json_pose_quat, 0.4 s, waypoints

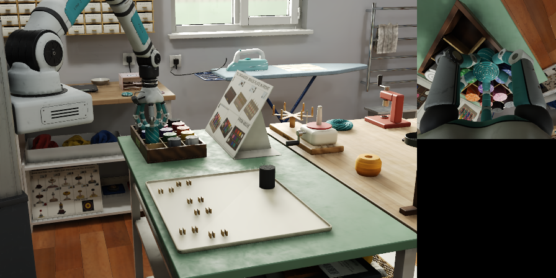R 551 278 912, 0 0 -100, 45 89 0, 47, tips 0 -32 146, 30 -10 146, 19 25 146, -19 25 146, -30 -10 146. Base. Camera -346 -1328 1396, 56 78 -28, 81 -59 -1
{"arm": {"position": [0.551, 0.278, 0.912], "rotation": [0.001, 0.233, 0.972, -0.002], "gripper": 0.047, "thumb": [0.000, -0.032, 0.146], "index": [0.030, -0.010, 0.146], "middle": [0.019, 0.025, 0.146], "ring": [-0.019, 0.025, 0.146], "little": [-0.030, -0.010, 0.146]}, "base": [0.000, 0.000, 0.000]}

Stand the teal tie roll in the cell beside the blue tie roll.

{"arm": {"position": [0.551, 0.278, 0.896], "rotation": [0.001, 0.233, 0.972, -0.001], "gripper": 0.032, "thumb": [0.000, -0.020, 0.142], "index": [0.016, -0.006, 0.140], "middle": [0.011, 0.013, 0.141], "ring": [-0.011, 0.012, 0.140], "little": [-0.018, -0.006, 0.140]}}
